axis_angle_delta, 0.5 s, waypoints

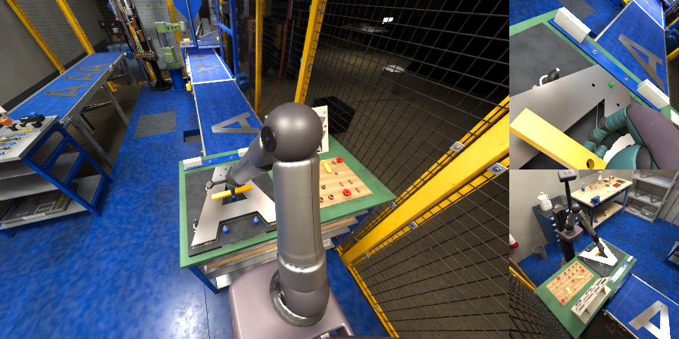R 522 91 99, -5 0 -100, 100 3 -5, 20, tips 14 28 124, 24 63 126, 5 63 125, -10 43 56, -22 42 51. Base. Camera 19 131 763, 66 -20 -72, -29 -96 0

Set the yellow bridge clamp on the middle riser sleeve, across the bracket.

position: 0.0 -0.1 -1.4; rotation: -0.11 0.01 -0.99 0.3; gripper: 0.5; thumb: 0.3 2.9 -1.1; index: -0.2 -1.6 -0.6; middle: 0.0 -1.3 -0.6; ring: 0.0 0.0 0.0; little: 0.0 0.0 0.0
base: 0.0 0.0 0.0
